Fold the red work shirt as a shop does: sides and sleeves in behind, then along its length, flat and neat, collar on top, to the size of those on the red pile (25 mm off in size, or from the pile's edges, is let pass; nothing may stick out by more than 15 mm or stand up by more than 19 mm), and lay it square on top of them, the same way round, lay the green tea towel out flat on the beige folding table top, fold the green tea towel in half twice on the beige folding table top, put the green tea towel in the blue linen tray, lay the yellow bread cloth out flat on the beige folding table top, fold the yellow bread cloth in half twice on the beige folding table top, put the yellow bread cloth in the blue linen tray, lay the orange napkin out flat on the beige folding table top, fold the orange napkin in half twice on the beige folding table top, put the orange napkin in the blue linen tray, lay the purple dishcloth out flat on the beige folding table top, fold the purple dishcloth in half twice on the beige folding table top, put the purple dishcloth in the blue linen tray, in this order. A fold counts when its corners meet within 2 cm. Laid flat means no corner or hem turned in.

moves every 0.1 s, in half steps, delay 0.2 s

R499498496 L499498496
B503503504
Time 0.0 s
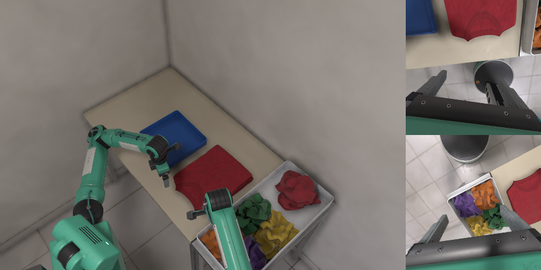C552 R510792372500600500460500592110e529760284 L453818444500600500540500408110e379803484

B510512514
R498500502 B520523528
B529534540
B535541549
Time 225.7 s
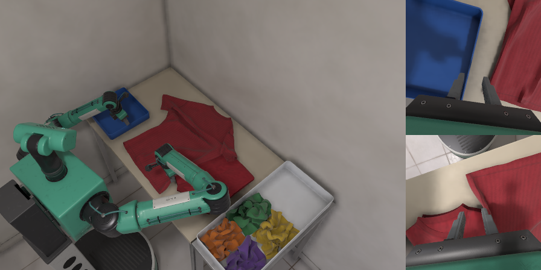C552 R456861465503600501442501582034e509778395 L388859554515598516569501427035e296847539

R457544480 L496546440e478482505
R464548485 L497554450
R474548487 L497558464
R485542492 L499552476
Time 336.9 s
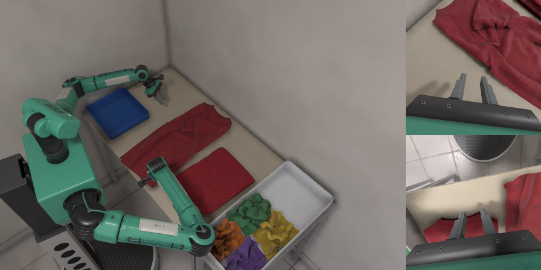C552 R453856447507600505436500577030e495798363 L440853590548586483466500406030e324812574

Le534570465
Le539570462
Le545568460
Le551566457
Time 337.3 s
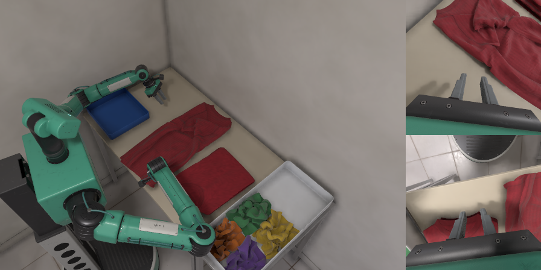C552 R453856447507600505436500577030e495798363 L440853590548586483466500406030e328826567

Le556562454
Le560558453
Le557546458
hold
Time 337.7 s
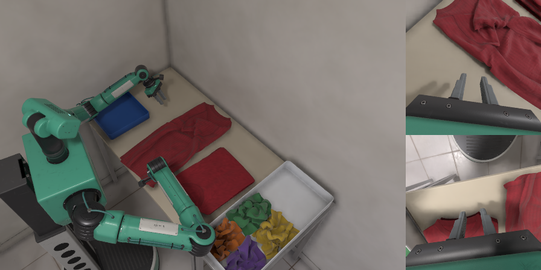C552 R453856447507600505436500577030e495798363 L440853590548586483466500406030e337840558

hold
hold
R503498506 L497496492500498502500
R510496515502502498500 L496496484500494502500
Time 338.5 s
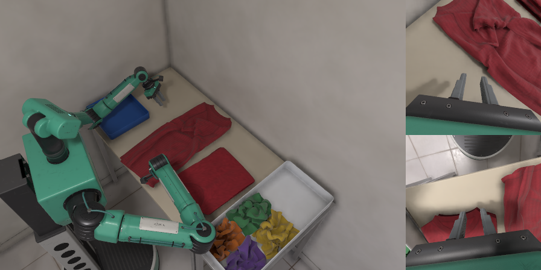C552 R457854453509599506439500579035e495797367 L438852585548587487475500403030e341849550

R550482572505516493500 L481492438501468504500
R552482574505516491500 L479492434499468504500
R550482572505516491500 L479490434499468504500e476510487
R548482572505518493500 L479488436501468504500e474500500
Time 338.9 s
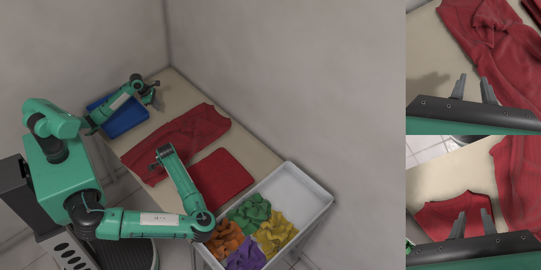C552 R467851468514599507449501586032e495795378 L434851572547588498497499400030e338855543

R548482570505516493500 L479490438501468504500e473492508
R550482570505516491505 L481490436499470504500e474484516
R545484563505514491500 L482490442499472504500e479478523
R537488551505512493500 L486492454499476504500e487480522
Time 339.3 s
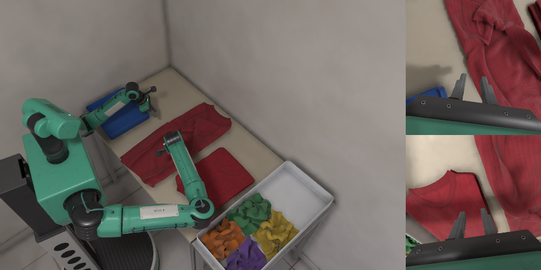C552 R478847484520598508459501591033e494793390 L430849560543590509521500402030e331853544

R525490535503508495497 L489494467500484502500e495484519
R517492520 L493494479500492500500e496488515
R507496507502502498500 L496496488500496500500
hold
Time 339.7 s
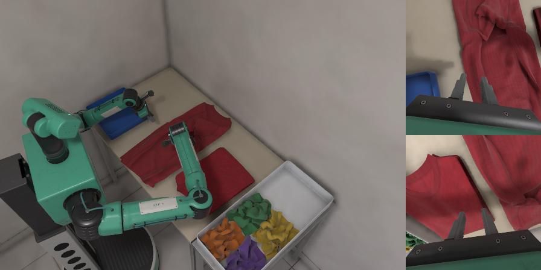C552 R483846492524597508465500594034e493792396 L428848553540590515533500406030e329850547

L499498496
hold
hold
hold
B501499504
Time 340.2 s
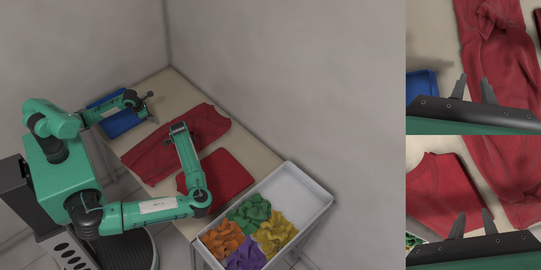C552 R484846493524597509466500594034e493792397 L428848552540590515534500406030e328850548

B505495516
B511490534
B517486550
R502500500 B521483561
B523481567
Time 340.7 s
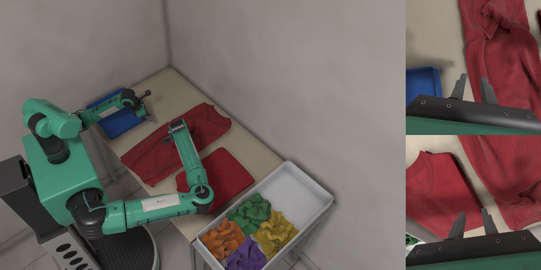C552 R482845500524597511460500591034e499792408 L422848556539590517540500408030e322850544

B523481568
B521483563
B518485554
B513489539
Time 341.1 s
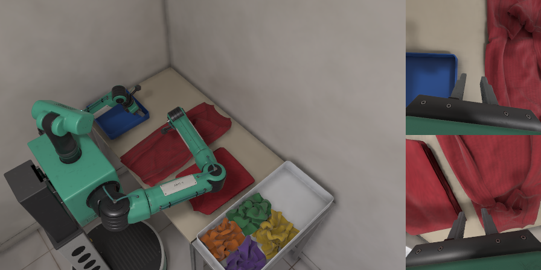C552 R478846519522597514445500583034e508792428 L410848564536590524555500416030e314850537

L499498496 B507494521
L499498496500500500500
hold
hold
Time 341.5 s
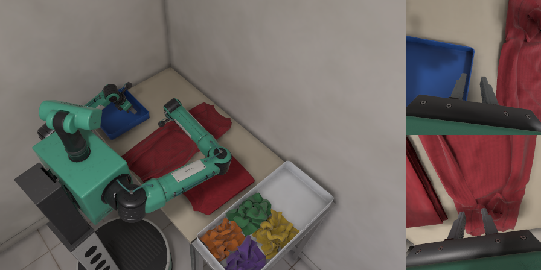C552 R472846532520597517435500576034e513792446 L399848568533590528565500424030e307850530

hold
hold
R502500500500504502500
R503500504500508502500
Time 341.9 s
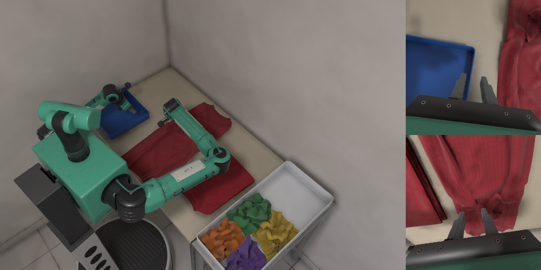C552 R472846532520597517435500576034e513792446 L399848568533590528565500424030e307850530

R503504510503514506500
R504506516503520508504
R509510521503526510500
R509512525504530512500
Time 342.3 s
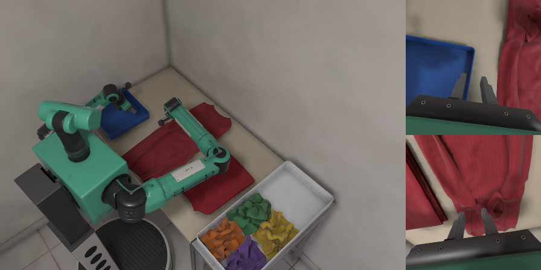C552 R473847534518597516441498581034e512793447 L399848568533590528564500424030e307850530

R509514525504532512500
R509510525504532512500
R510510527506532511500
R510512527506532511500
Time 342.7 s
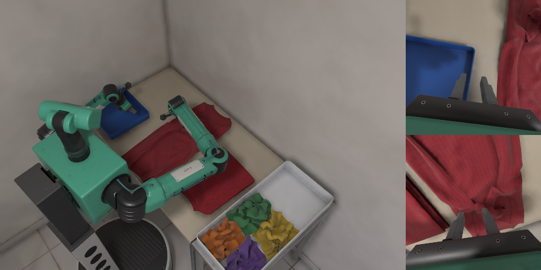C552 R475849540514598514461492592038e509796449 L399848568533590528565500424030e307850530

R511514525504532512500
R511512525504532512500
R510512527506532511500
R509510525506532511500
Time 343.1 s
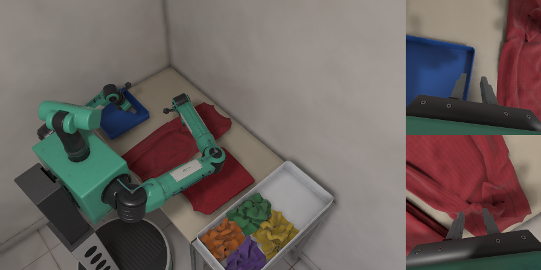C552 R477852545509599514481488597038e507799451 L399848568533590528565500424030e307850530

R511510525506532511500
R511510525504532512504
R510512527504532512500
R510512527504532512500
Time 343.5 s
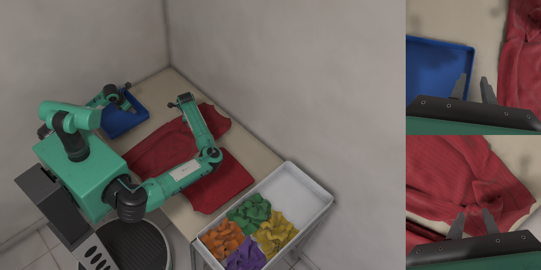C552 R479855552504599516509484598038e503802454 L399848568533590528565500424030e307850530

R509512525506532511500
R509510523506532511500
R509510525506532511500
R509512525504532512500
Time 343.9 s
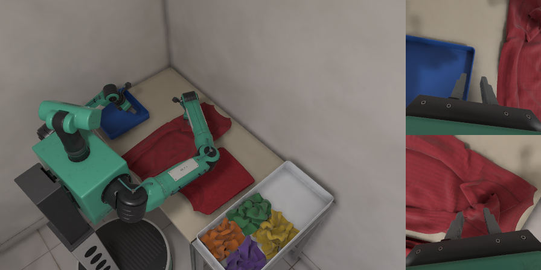C552 R481858557500599517530484594042e501804456 L399848568533590528565500424030e307850530

R511512525504532512503
R512512527506532511500
R509512525506532511496
R509512525504532512497
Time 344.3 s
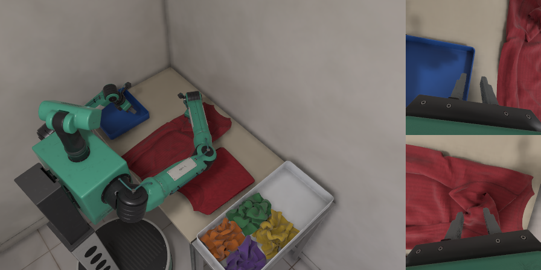C552 R483860563495598520553485584045e497806459 L399848568533590528565500424030e307850530

R507514523504532512500
R507520521505530509500
R507526519503520506500
R504528518
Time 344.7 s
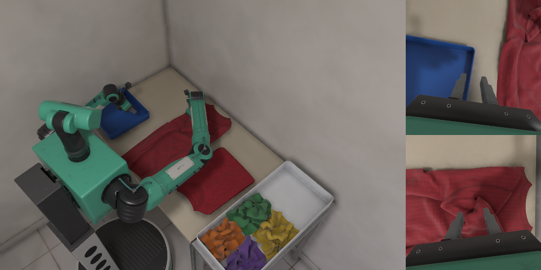C552 R485864569492597524572489569042e493807462 L399848568533590528565500424030e307850530

R504534514
R502538512502500500500
R501536510
R501530508
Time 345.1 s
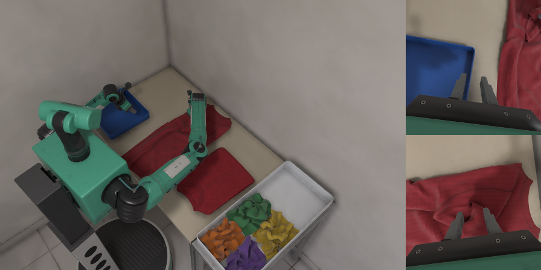C552 R486872574492596526578490562042e485809467 L399848568533590528565500424030e307850530

R501520506
R500510502
R502502498
hold
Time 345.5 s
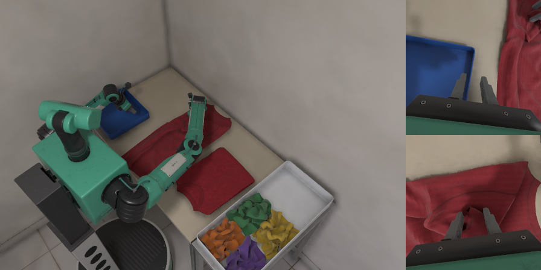C552 R486878576492596526578490562042e481809469 L399848568533590528565500424030e307850530

hold
hold
hold
hold
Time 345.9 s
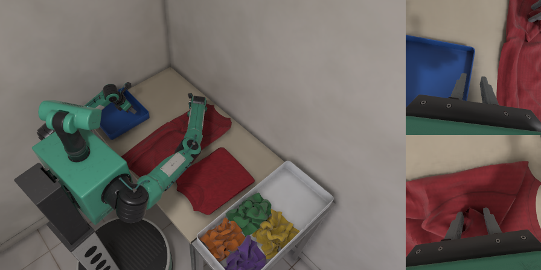C552 R487878576492596526578490562042e480809470 L399848568533590528564500424030e307850530

R497496496
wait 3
R499496494500500500460
R499496494500500500460
R499498496500500500460
hold
